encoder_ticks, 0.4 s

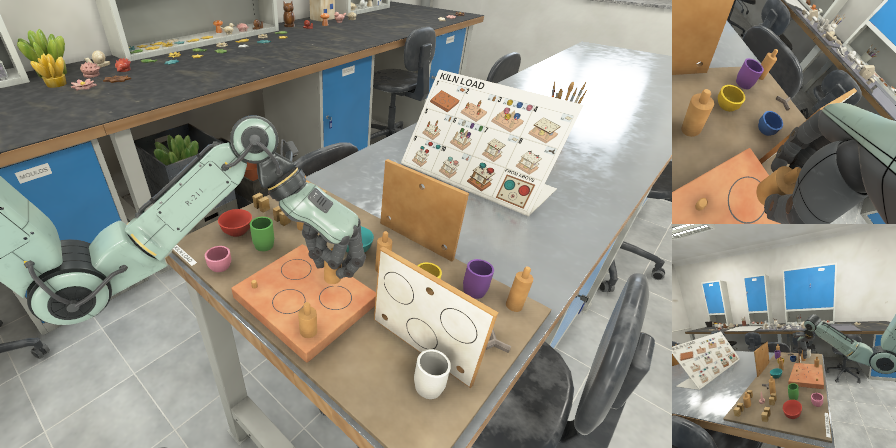R joints 9 12 111 -29 -97 41, 574 -168 134, -2 -1 -100, 49 -87 0, 24, tips 19 34 148, 31 78 150, 8 77 150, -14 51 67. Torso joints 753. Base. Camera 215 -606 645, 51 62 -60, 77 -64 0
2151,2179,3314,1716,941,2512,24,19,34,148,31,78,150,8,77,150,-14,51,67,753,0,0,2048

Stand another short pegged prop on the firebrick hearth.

2067,2197,3242,1694,960,2606,10,20,44,146,31,73,149,8,72,148,-13,51,67,753,0,0,2048
